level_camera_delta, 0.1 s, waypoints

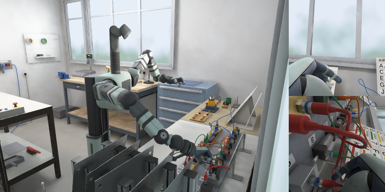R 297 543 806, 57 70 -43, 68 -11 72, 11, tips 13 23 105, 13 56 105, 6 36 62, -8 34 55. L 299 313 1583, 29 41 -86, -89 45 -9, 16, tips 13 -19 104, 13 -59 105, 6 -37 62, -8 -34 55. Base. Camera 632, 0 25 97, 100 1 0

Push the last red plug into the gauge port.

R500500500500500500491t500506500i500494500m500500500r500500500 L501500500500500500501t500500500i500500500m500500500r500500500
